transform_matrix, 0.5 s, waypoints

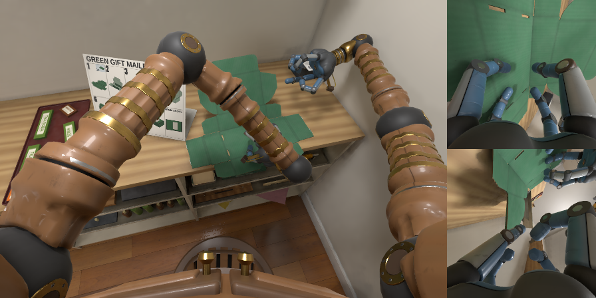R 786 -259 177, -24 89 -38, -26 32 91, 15, tips 0 0 179, 34 0 132, 0 34 132, -34 0 131. L 579 -130 43, 78 25 -57, 17 80 58, 68, tips 0 44 179, 44 0 179, 0 -44 179, -44 0 179. Base. Head 1 57. Camera 104 0 705, 54 1 -84, 2 -100 0
right matrix: -0.935 -0.262 -0.241 0.786 -0.319 0.316 0.894 -0.259 -0.158 0.912 -0.379 0.177; gripper: 0.015; thumb: 0.000 0.000 0.179; index: 0.034 0.000 0.132; middle: 0.000 0.034 0.132; ring: -0.034 0.000 0.131
left matrix: -0.605 0.169 0.779 0.579 0.550 0.795 0.255 -0.130 -0.576 0.582 -0.573 0.043; gripper: 0.068; thumb: 0.000 0.044 0.179; index: 0.044 0.000 0.179; middle: 0.000 -0.044 0.179; ring: -0.044 0.000 0.179
base: 0.000 0.000 0.000
head: 0.020 0.999

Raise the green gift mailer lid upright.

right matrix: -0.980 0.011 -0.197 0.711 -0.150 0.605 0.782 -0.316 0.128 0.796 -0.592 0.175; thumb: 0.000 -0.001 0.179; ring: -0.034 0.000 0.132
left matrix: -0.684 0.114 0.721 0.582 0.424 0.866 0.266 -0.130 -0.594 0.487 -0.640 0.054; gripper: 0.033; thumb: 0.000 0.026 0.179; index: 0.024 0.000 0.179; middle: 0.000 -0.024 0.179; ring: -0.024 0.000 0.179
base: 0.000 0.000 -0.001
